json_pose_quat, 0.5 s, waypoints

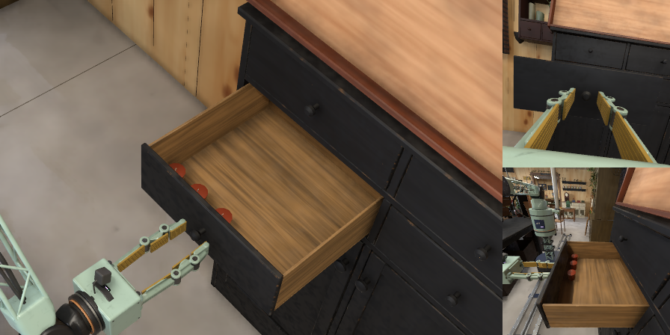R 984 412 70, -1 100 0, 100 1 0, 60. Camera 1614 -190 1458, -39 48 -79, 67 73 11
{"arm": {"position": [0.984, 0.412, 0.070], "rotation": [0.502, -0.497, -0.503, -0.499], "gripper": 0.060}}

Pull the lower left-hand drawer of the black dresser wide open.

{"arm": {"position": [0.985, 0.333, 0.071], "gripper": 0.080}}
